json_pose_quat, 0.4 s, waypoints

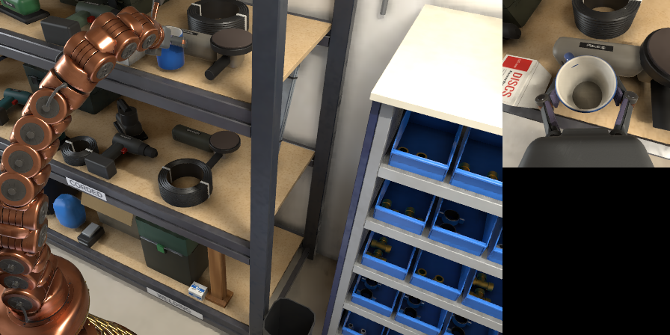R 621 -121 1321, 81 22 -55, 26 -97 -1, 77. Camera -326 -869 1919, 66 34 -67, 47 -88 1
{"arm": {"position": [0.621, -0.121, 1.321], "rotation": [0.065, -0.873, -0.113, -0.470], "gripper": 0.077}}

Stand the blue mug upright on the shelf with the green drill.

{"arm": {"position": [0.620, -0.120, 1.311], "rotation": [0.062, -0.873, -0.114, -0.469], "gripper": 0.068}}
